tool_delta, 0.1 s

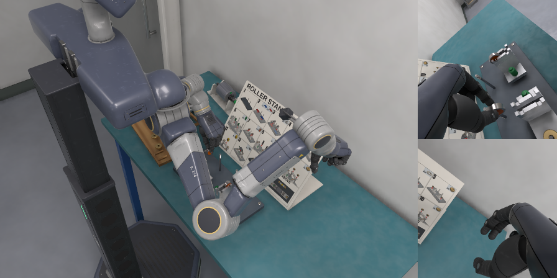R 305 762 651, 0 100 0, 79 0 61, 37, tips 15 21 124, 24 73 125, 6 73 125, -10 41 66, -22 39 60. L 4 978 914, 2 100 -3, -63 4 78, 0, tips 15 -35 125, 16 -55 126, 7 -45 63, -10 -43 56, -22 -42 51. Base. Camera 1130, 0 71 70, 100 0 0

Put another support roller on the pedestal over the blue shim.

R500500500500500500501t500500500i500500500m501499500r500500500l500500500 L523451494500499499500t502487496i502514495m500501500r500500500l500500500 B500500500
